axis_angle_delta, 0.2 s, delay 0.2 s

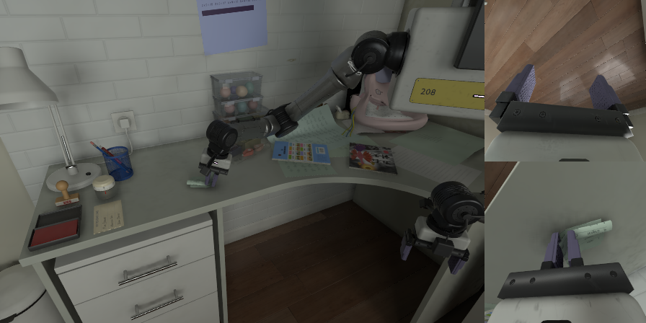R 341 -642 774, 9 -24 -97, 33 -91 25, 12. L 379 -7 731, 0 0 -100, 0 100 0, 94. Camera 978 -250 1263, -80 -35 -49, -40 92 0

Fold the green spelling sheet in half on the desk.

right position: -0.4 1.0 -0.3; rotation: 0.94 0.34 0.00 15.3; gripper: 4.8
left position: 0.0 0.0 0.0; rotation: 0.05 -0.04 1.00 0.1
